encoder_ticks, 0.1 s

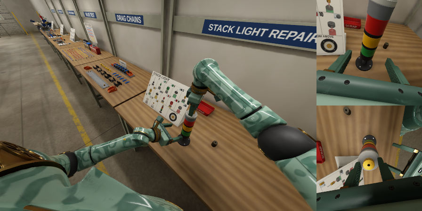R joints 74 -4 -60 62 110 -137 -153, 508 22 290, 0 -1 -100, -99 17 0, 41. L joints 9 34 -40 117 27 -40 26, 437 80 170, 70 -57 -43, -63 -78 1, 83. Torso joints 507. Base. Camera 99 33 670, 67 29 -68, 40 -92 0
2893,2003,1363,2748,3298,494,311,41,2146,2437,1591,3381,2355,1597,2341,83,507,0,0,2048

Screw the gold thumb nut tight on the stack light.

2892,2001,1367,2744,3295,490,280,41,2146,2437,1591,3380,2355,1597,2341,83,507,0,0,2048
